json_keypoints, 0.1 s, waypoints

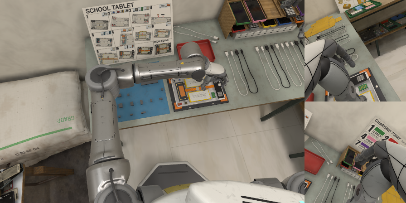R 592 -324 466, 0 0 -100, 100 0 0, 104, tips 9 -10 133, 25 112 135, 7 113 135, -11 113 131. L 530 -161 127, -26 -9 -96, -12 99 -6, 46, tips 12 -7 133, 16 -92 134, 7 -47 80, -11 -44 71. Base. Camera 159 132 956, 36 -1 -93, -6 -100 -1
{"right": {"points": [592.3, -324.2, 585.6, 530.2, -323.9, 465.7, 653.9, -324.0, 465.5], "thumb": [8.8, -9.9, 133.1], "index": [24.9, 112.2, 134.9], "middle": [6.5, 112.7, 135.3], "ring": [-11.4, 113.1, 131.3]}, "left": {"points": [561.4, -150.5, 242.0, 525.9, -128.8, 124.7, 534.1, -194.2, 128.7], "thumb": [11.6, -7.2, 132.7], "index": [16.2, -91.7, 133.6], "middle": [6.9, -47.2, 80.2], "ring": [-10.8, -43.5, 71.2]}, "base": [0.0, 0.0, 0.000]}

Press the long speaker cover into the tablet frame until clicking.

{"right": {"points": [592.5, -324.6, 585.3, 530.5, -324.4, 465.3, 654.2, -324.6, 465.2]}, "left": {"points": [552.2, -143.1, 247.8, 515.5, -120.2, 130.8, 523.7, -187.3, 134.7], "thumb": [11.4, -8.3, 133.3], "index": [16.1, -93.8, 134.8], "middle": [6.9, -46.6, 79.9], "ring": [-10.8, -43.4, 70.6]}, "base": [-0.1, -0.5, 0.000]}
